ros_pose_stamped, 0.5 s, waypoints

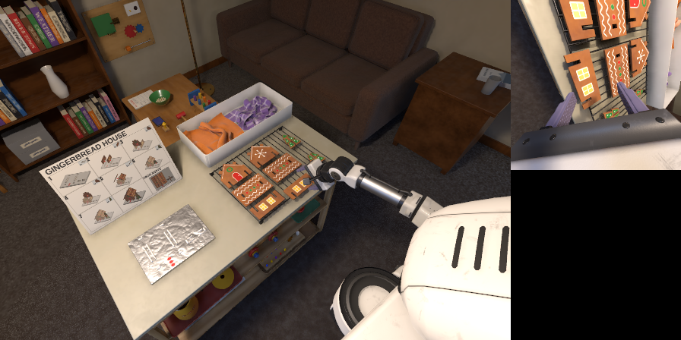R 711 -305 901, 59 5 -80, 80 8 60, 75. Base. Camera 241 237 1816, 53 -35 -77, -59 -81 -4
pose: {position: {x: 0.7106, y: -0.3049, z: 0.9010}, orientation: {x: 0.639, y: 0.702, z: 0.231, w: 0.213}}
gripper: {position: 0.0753}
base: {forward: 0.0000, left: 0.0000, turn_left: 0.000}

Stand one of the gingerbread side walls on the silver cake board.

pose: {position: {x: 0.6958, y: -0.3065, z: 0.8731}, orientation: {x: 0.583, y: 0.643, z: 0.367, w: 0.335}}
gripper: {position: 0.0835}
base: {forward: 0.0000, left: -0.0001, turn_left: 0.000}
